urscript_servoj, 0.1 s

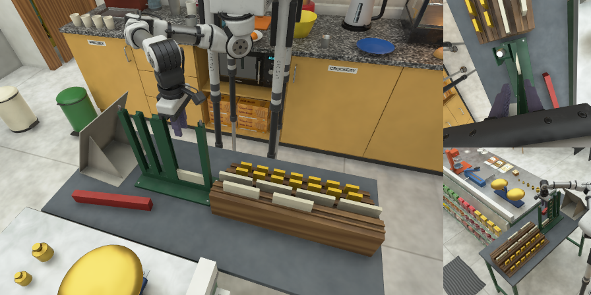R joints 58 106 -77 104 -71 98 -41, 709 -29 289, 0 0 -100, 100 0 0, 26. Torso joints 684. Base. Camera 1222 302 803, -65 -27 -71, -32 95 -6
servoj([1.0200, 1.8572, -1.3517, 1.8152, -1.2366, 1.7042, -0.7214])
rq_move(194)
set_torso([0.684])
set_base([0.000, 0.000, 0.0000])

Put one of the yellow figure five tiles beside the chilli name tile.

servoj([1.0111, 1.8925, -1.3139, 1.7763, -1.1977, 1.7425, -0.7309])
